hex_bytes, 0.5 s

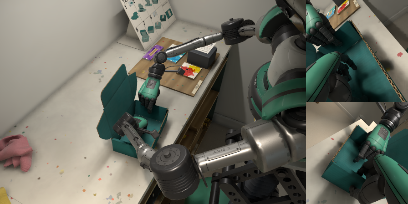R 13 860 836, -6 99 -12, -34 -13 -93, 6, tips 16 32 123, 16 59 124, 7 45 59, -10 43 56, -22 42 51. L -29 892 706, -2 100 1, -35 1 -94, 43, tips 13 -6 121, 15 -86 123, 6 -44 74, -10 -40 66, -22 -39 60. Base. Camera 906, 2 70 72, 100 -2 0

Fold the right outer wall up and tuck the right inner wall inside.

80480280B88A7FD800FFF7FA80980A800800800800800800800800800800800800800800800800800800AF77E57D47DD8027E57F8800800800800800800800800800800800800
